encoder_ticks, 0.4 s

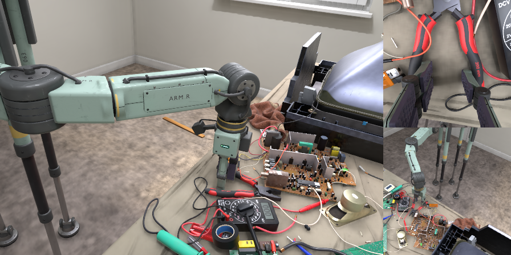R joints -51 89 -88 48 88 -91 41, 406 663 19, 0 0 -100, 84 -53 0, 41. Torso joints 547. Camera 909 444 479, -83 22 -51, 22 97 5
1470,3062,1046,2593,3051,1015,2515,41,547

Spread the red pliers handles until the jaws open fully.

1474,3062,1047,2596,3050,1014,2498,41,547
